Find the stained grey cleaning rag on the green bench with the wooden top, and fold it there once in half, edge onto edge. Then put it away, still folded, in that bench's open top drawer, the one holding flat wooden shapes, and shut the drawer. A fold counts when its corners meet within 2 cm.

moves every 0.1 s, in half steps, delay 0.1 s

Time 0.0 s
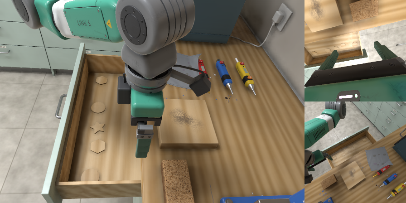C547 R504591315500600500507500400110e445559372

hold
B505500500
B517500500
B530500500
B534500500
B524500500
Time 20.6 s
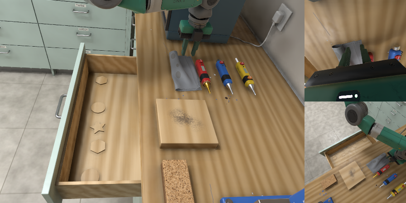C547 R550625431499600500599501513029e474554392

R500524500499502504496
R500516500
R502506501501500502496
R502504501
R504504501501500502496
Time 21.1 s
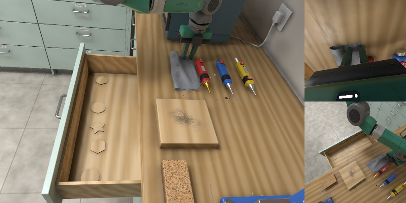C547 R550629431496600499599504514021e477552393

R504504501
R504504499501500502496
R502504499
R502504499
R502504499
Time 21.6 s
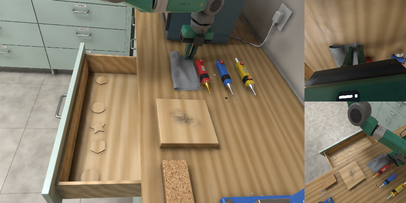C547 R552629431495600500599505515013e479551394

hold
R500504500
hold
R498500501498502501503
R496486499500506500500
R492470500499512498508
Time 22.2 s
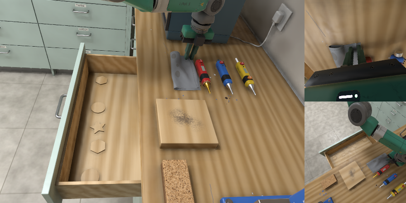C547 R552629431495600499599505514016e480551394

R488468501500522494500
R484478502500534492500
R488490501500560494500
R496498501499584496500
R500500500500596500500
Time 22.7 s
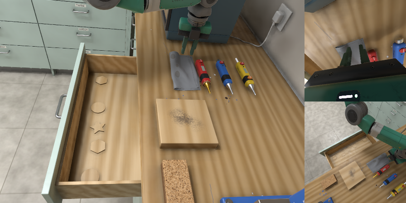C547 R549623432500600500599500486024e472555393

R500500500500600500500
R500500500500598500500
R500500500500598500512
R500500500500600500500
R500500500500592500500
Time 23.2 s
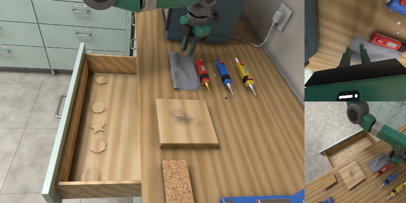C547 R549623432500600500551500414036e470556396

R500500500500558500500
hold
hold
R498500501500500500500
hold
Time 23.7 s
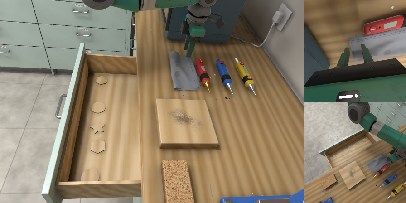C547 R549623432500600500509500400036e470557398

hold
R499516502492504500500
R495530503484506500500
R495534503487504499500
R498528499496502499494
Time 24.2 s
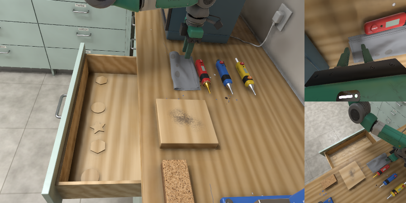C547 R548626432500600494507494400036e471556399

R501518496
R501508496500500500489
R501508489
R501508487498500499493
R502508485
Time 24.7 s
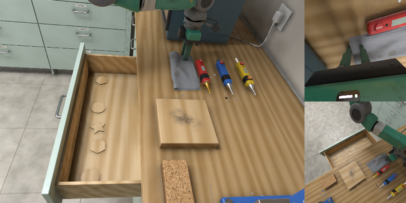C547 R548629433500600493506493400026e471556400

R500506485496502499492
R502506483
R497506490498500501496
R499506490
R498506492500500500495
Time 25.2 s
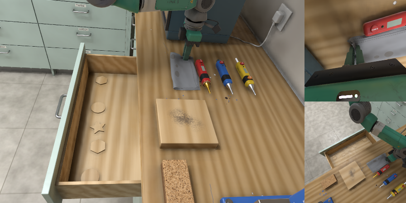C547 R549629431501600492505492400007e471556399

hold
R497508495
R497508495
hold
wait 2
R497486488
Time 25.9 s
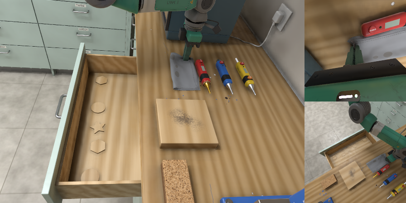C547 R549629430501600492506492400003e470556399

R497464480
R501448479e495504483
R503444481
R503448481
R500456485
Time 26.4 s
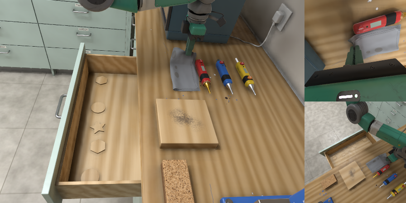C547 R549619425501600493506493400003e468557396

R500474492
R501492496
hold
hold
R499480488
R499460473
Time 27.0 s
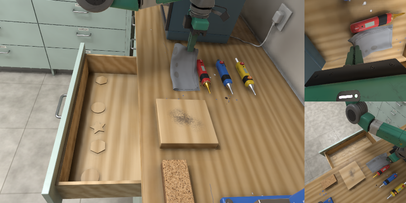C547 R549614423501600492506492400003e468558395

R498444459
R497436455
R496430452
R491432451501500502500
R490448463502500501500
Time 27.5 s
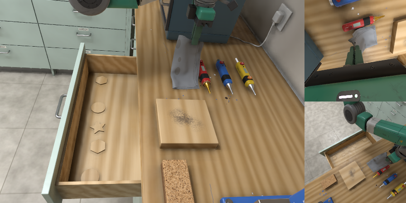C547 R548599414501600493506493400003e466558392

R491466475502500501500
R494476485502500501500
R499474488504498499500e511492456
R496476485504498501500e515484422
R490480476e512480418
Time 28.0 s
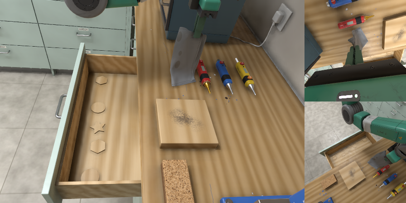C547 R546590408501600495506495400003e467558387

R473474470505500503500e502478404
R458466457509500502500e486476392
R438474444e463482398
R427488449e446490419
R423498452e438490427
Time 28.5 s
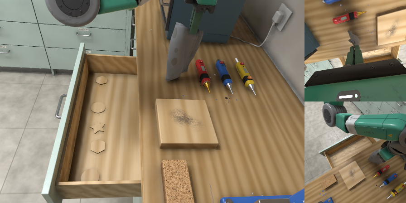C547 R538582398501600499507499400003e464553362

R425504451e437482424
R423506452e434470416
R421506452e434454408
R421506452e435440403
R421508452e437426403
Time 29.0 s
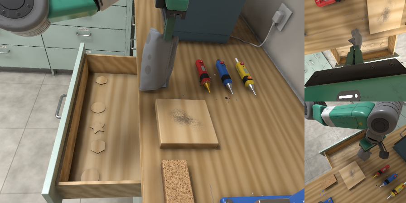C547 R518582385501600499507499400003e446547341

R419510453e433424416
R422512454e419444445
R429526457
R438544460
R455564469
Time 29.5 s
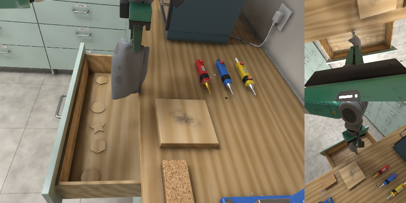C547 R498586374501600500507500400003e427532324

R470578479e452510515
R485580490e470520520
R492574494e486518518
R496562493e495512512
R497548497500498500500e498510509
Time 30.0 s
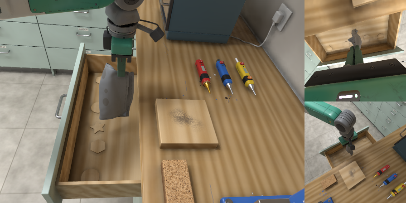C547 R490605368500600500507500400003e416533327

R498528499
hold
hold
hold
hold
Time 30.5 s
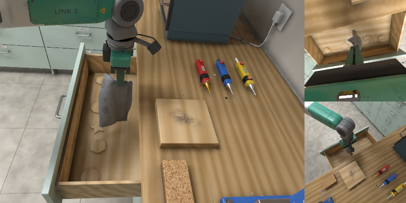C547 R490612368500600500508500400003e415535328

hold
hold
R501526510
R498552523
R496564540
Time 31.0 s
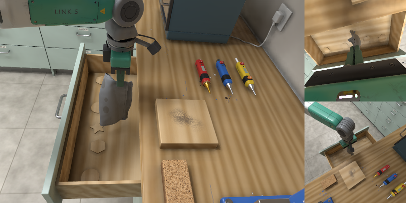C547 R490614368500600500508500400003e416536328

R495564551
R497562559
R495560561
R495560561
R493560562e514536544
